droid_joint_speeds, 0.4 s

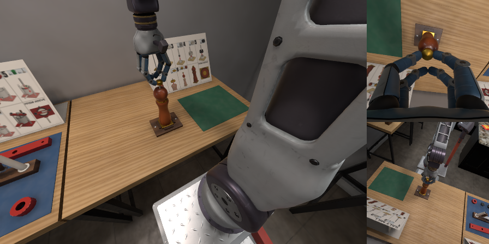R joints -6 2 112 0 66 -96, 714 43 249, -1 0 -100, -20 98 1, 20, tips 19 -18 146, 18 17 146, -18 7 142, -18 -8 142. Torso joints 355. Camera 299 153 483, 57 -31 -76, -48 -88 0

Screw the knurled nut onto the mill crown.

[0.00, 0.00, 0.01, 0.00, -0.01, 0.00, 0.96, 0.000, 0.000, 0.000, 0.000, 0.000, 0.000, 0.000, 0.000, 0.000, 0.000, 0.000, 0.000, 0.000]
